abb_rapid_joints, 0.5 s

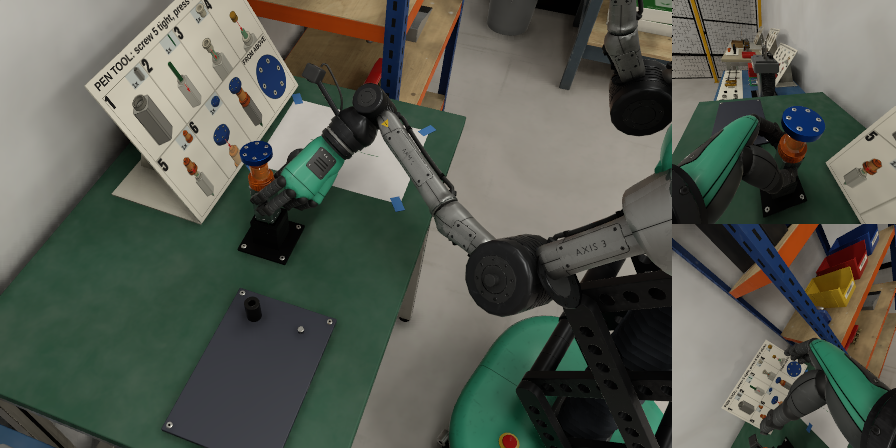R joints 31 -13 -18 130 -11 -93 92, 508 -31 447, 61 74 -29, 70 -67 -24, 96, tips 15 -12 123, 21 106 124, 4 106 125, -13 107 122, -28 104 102. L joints 32 16 -29 80 -29 -98 136, 590 317 117, 62 25 -75, 30 -95 -7, 29, tips 15 -25 124, 23 -68 125, 6 -69 125, -10 -43 56, -22 -42 51. Torso joints 345. Base. Camera 108 764 841, 38 -50 -78, -79 -61 0
T_ROB_R: MoveAbsJ [31.2,-13.3,-18.1,129.7,-10.6,-93.5,92.5], vmax, fine, tool0;
T_ROB_R: g_MoveTo 96.0;
T_ROB_R: Set_thumb [15.0,-12.0,123.1];
T_ROB_R: Set_index [21.1,105.6,124.2];
T_ROB_R: Set_middle [4.0,106.2,125.3];
T_ROB_R: Set_ring [-12.5,106.7,121.6];
T_ROB_R: Set_little [-28.1,104.4,102.2];
T_ROB_L: MoveAbsJ [32.5,16.4,-29.4,79.8,-29.4,-97.6,135.9], vmax, fine, tool0;
T_ROB_L: g_MoveTo 28.5;
T_ROB_L: Set_thumb [15.5,-24.9,124.1];
T_ROB_L: Set_index [23.3,-68.2,125.5];
T_ROB_L: Set_middle [6.3,-68.6,125.1];
T_ROB_L: Set_ring [-10.3,-42.7,56.2];
T_ROB_L: Set_little [-22.1,-42.3,50.9];
Set_torso [345.0];
Set_base [0.0,0.0,0.0];

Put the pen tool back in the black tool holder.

T_ROB_R: MoveAbsJ [31.2,-13.3,-18.1,129.7,-10.5,-93.5,92.5], vmax, fine, tool0;
T_ROB_R: Set_thumb [14.9,-11.9,123.1];
T_ROB_L: MoveAbsJ [31.1,16.6,-28.9,80.7,-29.4,-96.5,137.5], vmax, fine, tool0;
T_ROB_L: g_MoveTo 14.0;
T_ROB_L: Set_thumb [18.7,-46.7,117.3];
T_ROB_L: Set_index [21.9,-56.6,123.0];
T_ROB_L: Set_middle [6.3,-58.6,121.4];
T_ROB_L: Set_ring [-10.7,-42.2,56.0];
T_ROB_L: Set_little [-21.7,-42.3,50.8];
Set_base [-0.2,-0.1,0.0];
